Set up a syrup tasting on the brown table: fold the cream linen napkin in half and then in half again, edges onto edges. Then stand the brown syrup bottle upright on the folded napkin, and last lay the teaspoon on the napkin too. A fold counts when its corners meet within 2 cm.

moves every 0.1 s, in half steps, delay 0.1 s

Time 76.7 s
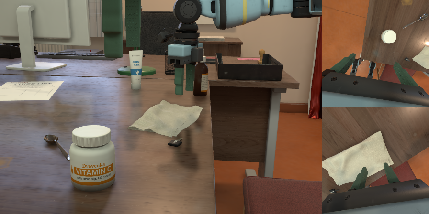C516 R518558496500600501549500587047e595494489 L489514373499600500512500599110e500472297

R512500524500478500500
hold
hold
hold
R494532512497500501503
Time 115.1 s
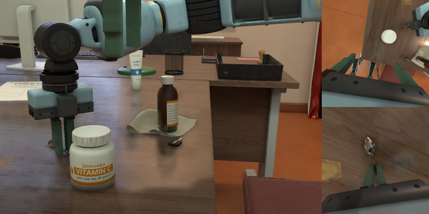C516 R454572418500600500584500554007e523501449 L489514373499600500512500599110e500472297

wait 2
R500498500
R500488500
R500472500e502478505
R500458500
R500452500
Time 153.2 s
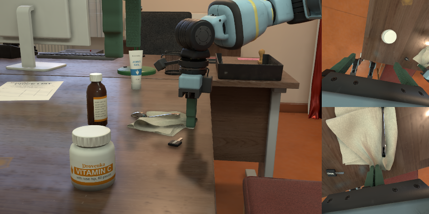C516 R520571462499600501522499598002e590497489 L489514373499600500512500599110e500472297

R503502504
R502494501
R501484498500502500500
R495478493500508500500
R487480486500514500500
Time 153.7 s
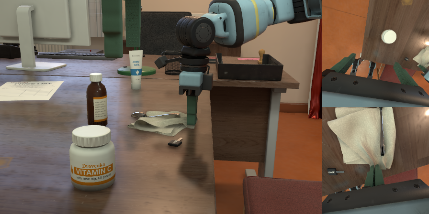C516 R520569462500600501524499597002e590497489 L489514373499600500512500599110e500472297

R482486482500516500500
R480492483500518500500
R479498484500520500500
R481504485500518500500
R481508488500514500500
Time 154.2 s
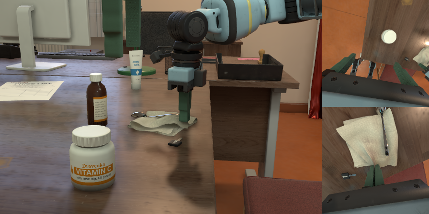C516 R515567458500600501539499592002e585497489 L489514373499600500512500599110e500472297

R483510493500512500500e479496498
R490506497e488496498
hold
hold
hold
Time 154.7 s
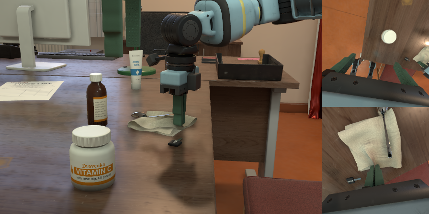C516 R512568456500600501546499589002e581498488 L489514373499600500512500599110e500472297

R496498498487500507500
R494496499472500515500
R496498500467500516500
R496500500469500516500
R495504504480500512500
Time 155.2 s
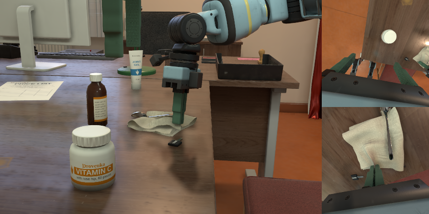C516 R511568456491598482545520587002e587497489 L489514373499600500512500599110e500472297

R501508507
R503510506507500495500
R503508506520500488500
R501506503527500487500
R498504499527502487500
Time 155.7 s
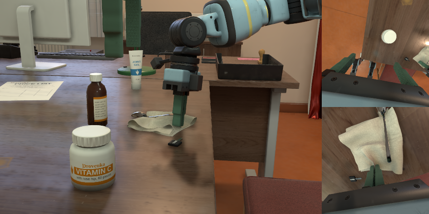C516 R512570458492599485545517588002e588497489 L489514373499600500512500599110e500472297

R497502494522502489500
R495502493518500491500
hold
hold
hold
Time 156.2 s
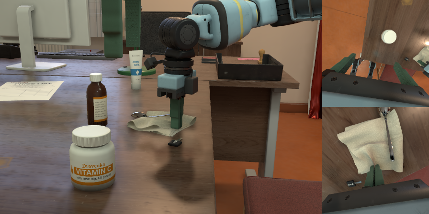C516 R511570456500600501546499589002e579499488 L489514373499600500512500599110e500472297

hold
R503500499
R503502499
R503504499
R501504498500500500511
R498504495
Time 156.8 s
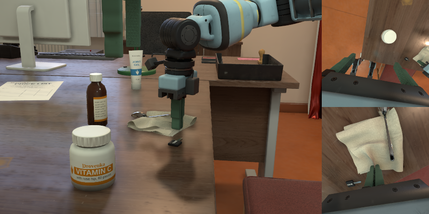C516 R511571456500600501546500589003e580499488 L489514373499600500512500599110e500472297

R496502491500500500512
R496502491
R496502491501500498508
R496502491
R496502491500500500508
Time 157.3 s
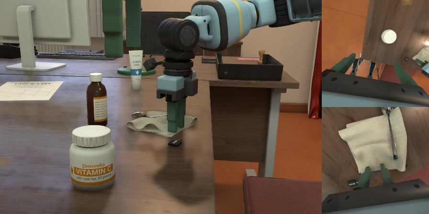C516 R510571454500600501546499589029e578499488 L489514373499600500512500599110e500472297

R496502491
R496502491
R497502494
R497500496
R498492499
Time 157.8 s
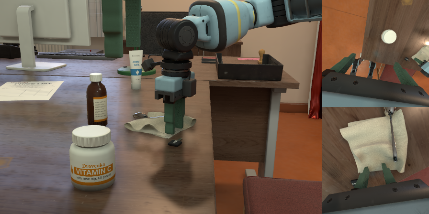C516 R510571452500600501546499589037e576500487 L489514373499600500512500599110e500472297

R498480499500498500517
R498462504500494500500
R500448509498492499525
R499444511497490501500
R499446511499490502500e510482503
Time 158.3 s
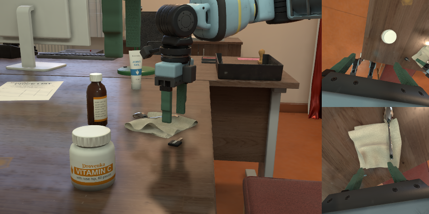C516 R509562454500600500542500591070e577498488 L489514373499600500512500599110e500472297

R499466506500494500500e502484501
hold
hold
hold
R522518523499514502462
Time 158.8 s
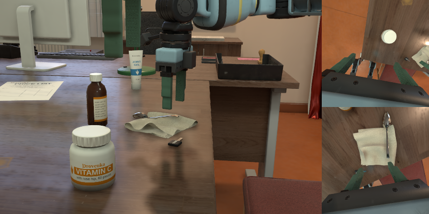C516 R509556455500600500539500592070e579495488 L489514373499600500512500599110e500472297

R543536547497530501460
R551542554496534503460
R543542547496530503460
R523540525497518501465
R504536505
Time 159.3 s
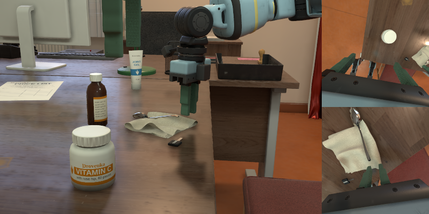C516 R519565466498600498560503580013e592496489 L489514373499600500512500599110e500472297

R493524492
R490514488
R491512491
R494514495500500500514
R495510493
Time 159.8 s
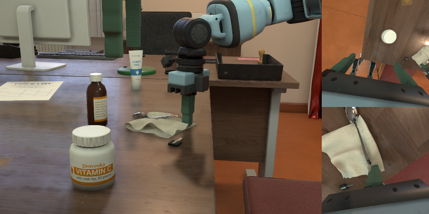C516 R517571464498600498560503580000e590497489 L489514373499600500512500599110e500472297

R494508490500500500526
R493508487
R493508487501500498517
R490506484
R491506486498500499517
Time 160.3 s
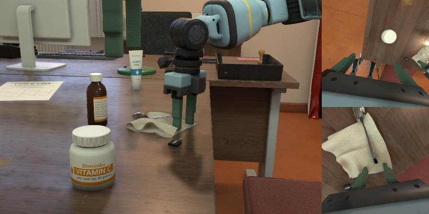C516 R515571461497600499560502580045e587497489 L489514373499600500512500599110e500472297

R490506484
R491506486498500499517
R489506486
R491506486
R494506490
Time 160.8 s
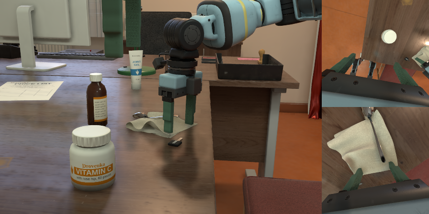C516 R512571457498600499560502580076e583498488 L489514373499600500512500599110e500472297

R497504494
R497490496
R491474495
R475458487500500500500
R461448480501500498500
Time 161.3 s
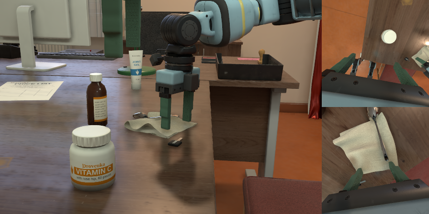C516 R510567456498600498560503580076e581498488 L489514373499600500512500599110e500472297

R453446478504500497500e449488489
R455450479e450486488
R471470487e466488491
R493492496e492498498
R500498500
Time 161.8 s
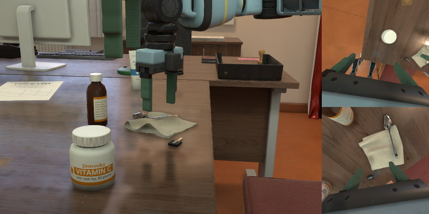C516 R500556451500600500560500580076e570495486 L489514373499600500512500599110e500472297

hold
R495502502500498500500
R470504509500490500500
R445506519500480500503
R434506522500476500500
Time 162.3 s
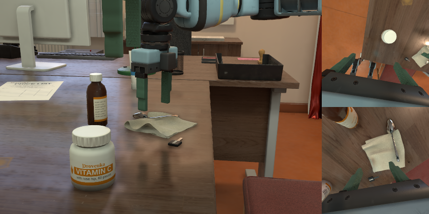C516 R496557452499600500556500583077e568496485 L489514373499600500512500599110e500472297

R432506523500474500500
R432506523500474500500
R437506521500476500500e449498476
R461504514502486501500
R487498504
